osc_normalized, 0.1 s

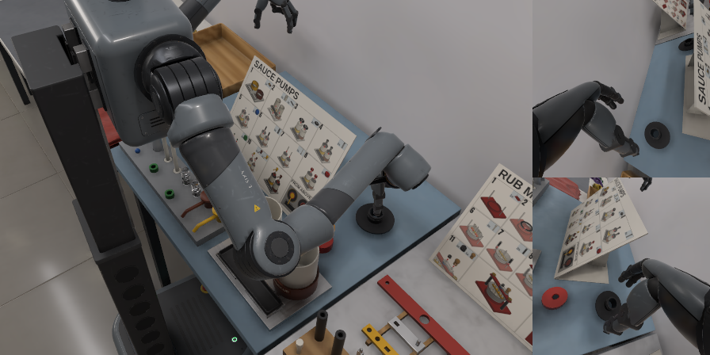R 468 -297 1037, -1 0 -100, 42 91 -1, 79, tips 17 -2 124, 28 93 125, 6 94 125, -13 40 67. L 531 300 1156, -1 0 -100, -79 61 0, 81, tips 17 2 124, 28 -96 125, 6 -96 125, -13 -40 67. Base. Camera -138 -875 1967, 32 59 -74, 88 -48 0

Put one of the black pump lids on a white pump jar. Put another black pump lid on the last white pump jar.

[0.052, 0.016, -0.046, 0.008, -0.008, -0.027, -0.49, 0.000, 0.010, -0.001, -0.001, -0.009, 0.000, 0.000, 0.000, 0.000, 0.000, 0.000, 0.000, 0.034, 0.000, -0.109, -0.001, 0.002, -0.045, -0.44, 0.000, -0.066, 0.006, 0.000, 0.030, 0.009, 0.000, 0.042, 0.000, 0.000, 0.002, -0.015, 0.000, 0.000, 0.000]
